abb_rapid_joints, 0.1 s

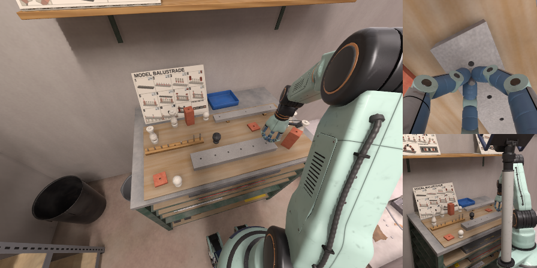R joints 32 23 105 5 45 -160, 397 -250 84, 0 0 -100, -57 82 0, 3, tips 0 -8 147, 10 5 146, -8 5 146. Torso joints 280. Base. Head -14 50. Camera 47 192 646, 62 -16 -77, -24 -97 0
MoveAbsJ [31.6,23.1,105.4,5.5,44.9,-160.3], vmax, fine, tool0;
g_MoveTo 2.6;
Set_thumb [0.0,-7.7,146.5];
Set_index [9.5,5.3,146.3];
Set_middle [-8.0,4.8,146.0];
Set_torso [280.0];
Set_base [0.0,0.0,0.0];
Set_head [-14.0,49.9];

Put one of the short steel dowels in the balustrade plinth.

MoveAbsJ [31.6,23.4,105.6,5.5,44.3,-160.2], vmax, fine, tool0;
g_MoveTo 0.0;
Set_thumb [0.0,-0.3,142.7];
Set_index [-1.3,-1.4,139.6];
Set_middle [1.9,-0.1,140.2];
Set_base [0.2,-0.1,0.0];
Set_head [-14.0,50.0];
